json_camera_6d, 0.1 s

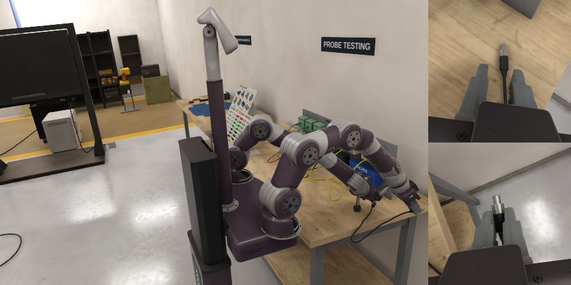R 759 251 1193, 63 71 32, 8 35 -93, 13. L 696 251 1419, 59 42 69, 68 20 -71, 28. Base. Camera 867, -10 -93 -35
{"right": {"position": [0.759, 0.251, 1.193], "rotation": [0.777, -0.608, -0.164, 0.075, 0.347, -0.935], "gripper": 0.013}, "left": {"position": [0.696, 0.251, 1.419], "rotation": [0.440, -0.882, 0.168, 0.677, 0.204, -0.707], "gripper": 0.028}, "base": [0.000, 0.000, 0.000]}

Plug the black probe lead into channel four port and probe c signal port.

{"right": {"position": [0.759, 0.251, 1.193], "rotation": [0.778, -0.607, -0.163, 0.075, 0.348, -0.935], "gripper": 0.000}, "left": {"position": [0.715, 0.256, 1.430], "rotation": [0.387, -0.897, 0.212, 0.744, 0.168, -0.647], "gripper": 0.028}, "base": [0.000, 0.000, 0.000]}
